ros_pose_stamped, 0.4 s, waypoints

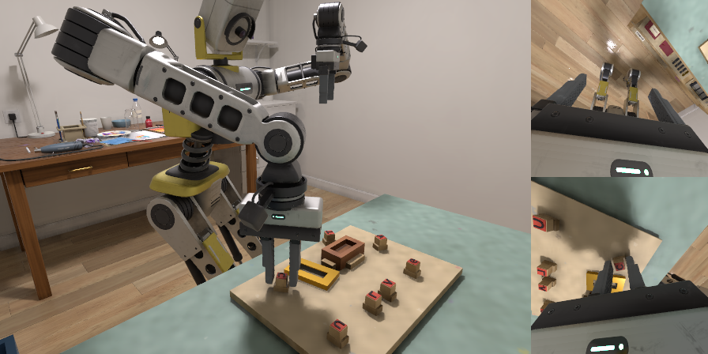R 363 -483 39, 0 0 -100, -99 -11 0, 25. L 337 57 258, 0 0 -100, 0 -100 0, 110. Base. Camera 481 -883 329, -32 90 -31, 94 33 -1
right_pose: {position: {x: 0.3635, y: -0.4826, z: 0.0387}, orientation: {x: -0.746, y: 0.666, z: -0.002, w: 0.001}}
right_gripper: {position: 0.0248}
left_pose: {position: {x: 0.3366, y: 0.0573, z: 0.2583}, orientation: {x: 1.000, y: 0.000, z: 0.000, w: 0.000}}
left_gripper: {position: 0.1100}
base: {forward: 0.0000, left: 0.0000, turn_left: 0.000}

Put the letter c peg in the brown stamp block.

right_pose: {position: {x: 0.3635, y: -0.4826, z: 0.0467}, orientation: {x: -0.743, y: 0.669, z: -0.001, w: 0.001}}
right_gripper: {position: 0.0068}
left_pose: {position: {x: 0.3365, y: 0.0572, z: 0.2583}, orientation: {x: 1.000, y: 0.000, z: 0.000, w: 0.000}}
base: {forward: -0.0002, left: 0.0000, turn_left: 0.000}
